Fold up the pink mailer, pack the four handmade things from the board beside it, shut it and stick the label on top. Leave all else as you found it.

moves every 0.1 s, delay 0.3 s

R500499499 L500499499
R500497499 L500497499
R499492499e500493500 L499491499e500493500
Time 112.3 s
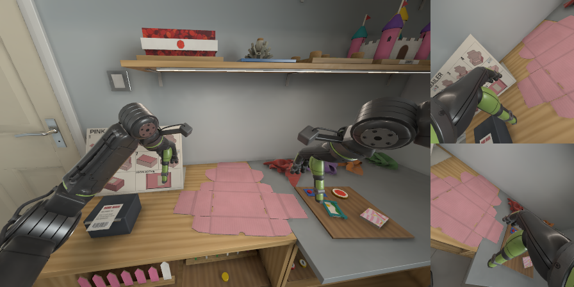C522 R561562331499600500502500600096t515488623i521606624m504606625r487607622l472604602e607504246 L460568357500600500498500400096t515512623i521394624m504394625r487393622l472396602e409569304 E500523

R499484499e500484500 L499484499e499485500
R499478499e500479500 L500478499e500480500
R500474499e500479499 L500475499e501477501
R500475499e500479499 L500475499e501477501
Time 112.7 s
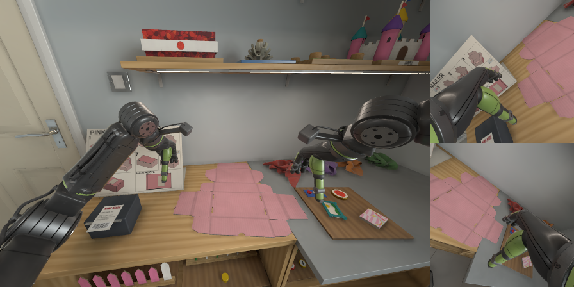C523 R561562331499600500502500600096t515488623i521606624m504606625r487607622l472604602e607505246 L460567357500600499498499400096t515512623i521394624m504394625r487393622l472396602e410569304 E500523

R500477499e500479500 L499476498e500478500
R499478499e500479500 L499478499e500479500
R499479499e500480500 L499480499e500481500
R499480499e500480500 L499481499e500481500
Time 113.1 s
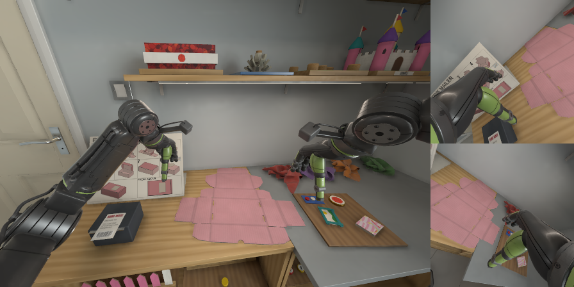C522 R561561331499600500502500600096t515488623i521606624m504606625r487607622l472604602e607505245 L460566357500600499498499400096t515512623i521394624m504394625r487393622l472396602e410569304 E500523

R500479499e500480500 L500479499e500480500
R500479498e500480500 L500479499e500480500
R499479498e500480500 L500479499e500480500
R499480499e500480501 L499479499e500481500
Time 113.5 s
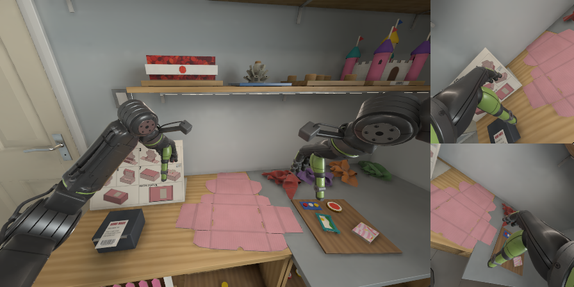C523 R561560331499600500502500600096t515488623i521606624m504606625r487607622l472604602e607504245 L460566357500600499498499400096t515512623i521394624m504394625r487393622l472396602e410568304 E500523

R499482499e500480501 L499482499e499482499
R500488499e500483502 L500489499e498487499
hold
hold
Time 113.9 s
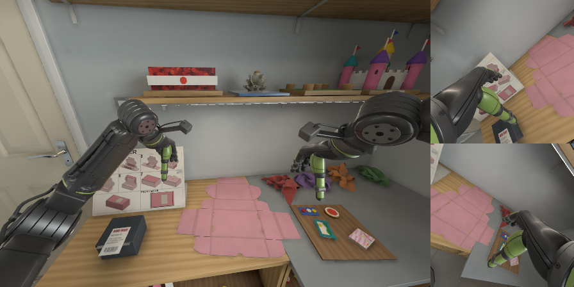C523 R561561331499600500502500600096t515488623i521606624m504606625r487607622l472604602e607504245 L460566357500600500498500400096t515512623i521394624m504394625r487393622l472396602e410568304 E500523

hold
L499497498
hold
B499498501
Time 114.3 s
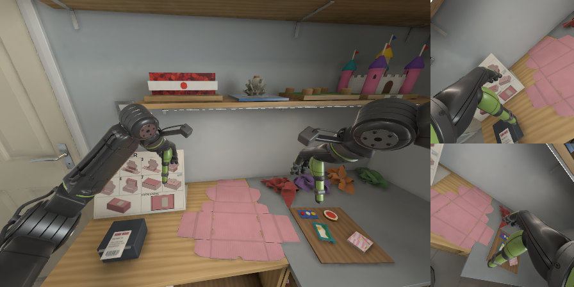C523 R562563331499600500502500600096t515488623i521606624m504606625r487607622l472604602e607504245 L460568357500600499498499400096t515512623i521394624m504394625r487393622l472396602e409569303 E500523

B496490504
B491478509
B486465515
B482455519
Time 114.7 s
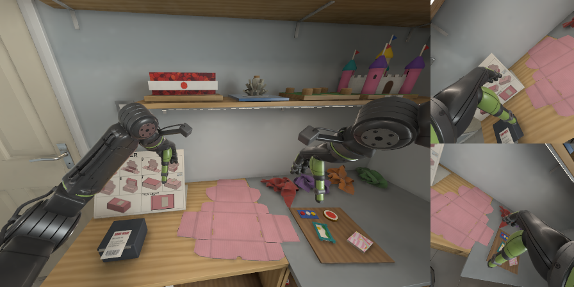C523 R562562331499600500502500600096t515488623i521606624m504606625r487607622l472604602e607504245 L460568356500600499498499400096t515512623i521394624m504394625r487393622l472396602e410569304 E500523

R505499497 B480448521
B479447522
B480450521
B483457518
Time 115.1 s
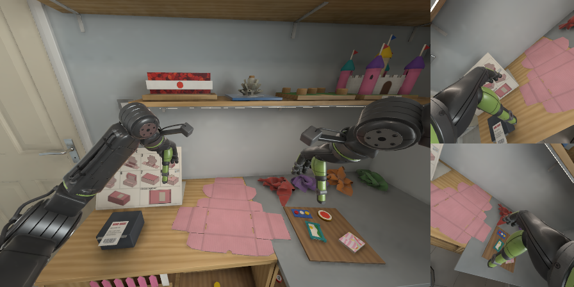C523 R562562331499600500502500600096t515488623i521606624m504606625r487607622l472604602e606505245 L461567356500600500498500400096t515512623i521394624m504394625r487393622l472396602e408568306 E500523

B488468514
B493482508
hold
hold
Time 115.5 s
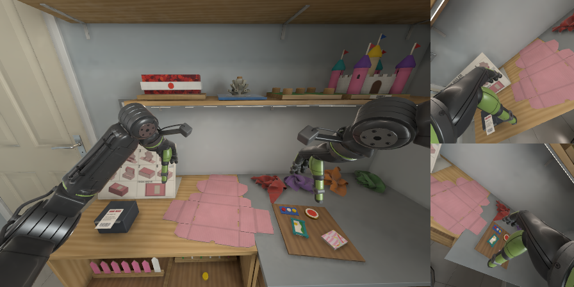C522 R561562331499600500502500600096t515488623i521606624m504606625r487607622l472604602e604504246 L460567357499600500498500400096t515512623i521394624m504394625r487393622l472396602e407569306 E500523

hold
hold
hold
hold
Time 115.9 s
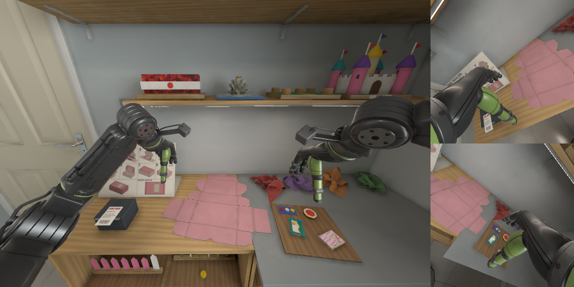C523 R561562331500600500502500600096t515488623i521606624m504606625r487607622l472604602e607503246 L459568357500600499498499400096t515512623i521394624m504394625r487393622l472396602e409569303 E500523

hold
hold
hold
hold
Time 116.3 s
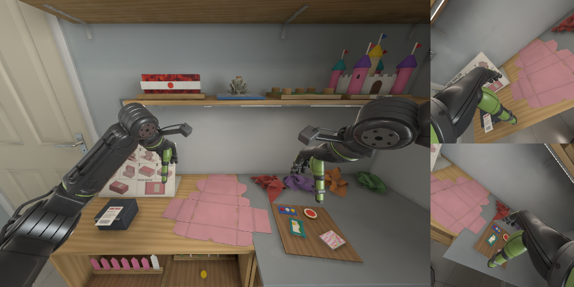C522 R561562331499600500502500600096t515488623i521606624m504606625r487607622l472604602e607504245 L460568356500600500498500400096t515512623i521394624m504394625r487393622l472396602e409569304 E500523

E498506
E492527
E484557
E476585
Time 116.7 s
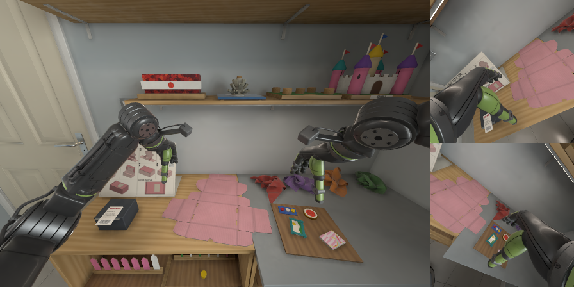C523 R561562331499600500502500600096t515488623i521606624m504606625r487607622l472604602e607504245 L460568356500600499498499400096t515512623i521394624m504394625r487393622l472396602e409569304 E500523

E472596
E475586
E483557
hold
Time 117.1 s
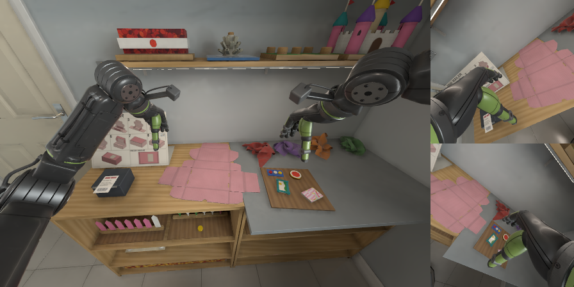C537 R554557337499600500495500600096t515488623i521606624m504606625r487607622l472604602e605498255 L451562355500600499505500400096t515512623i521394624m504394625r487393622l472396602e404563299 E496537

hold
hold
hold
hold
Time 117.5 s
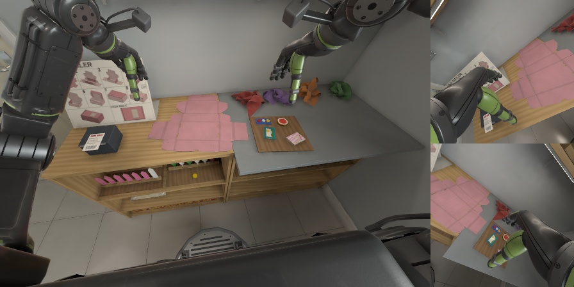C551 R546552344499600500487500599096t515488623i521606624m504606625r487607622l472604602e603494266 L442557354500600499513499401096t515512623i521394624m504394625r487393622l472396602e399558295 E492552

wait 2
Lr500501500
Li501500500m501500500r500518501l500505503
Li502500500r501547490l503533506
Li502500500m502500500r502562461l507560489
Lr502543450l507556460
Lr501516458l502528455
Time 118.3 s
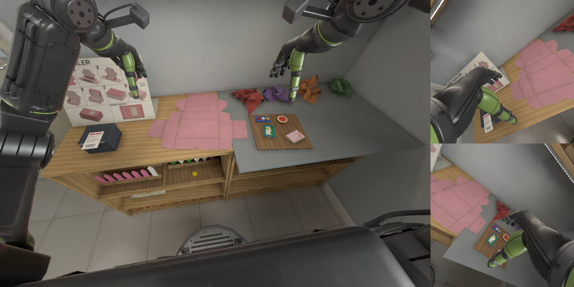C552 R546552344499600500487500599096t515488623i521606624m504606625r487607622l472604602e603493266 L442557354500600499513499401096t515512623i522395624m504394625r488405623l472399604e399558295 E492552

Lr501502481
Ll501500492
Lr500500498l501500498
Rr500499500 Lr500500499l501500498
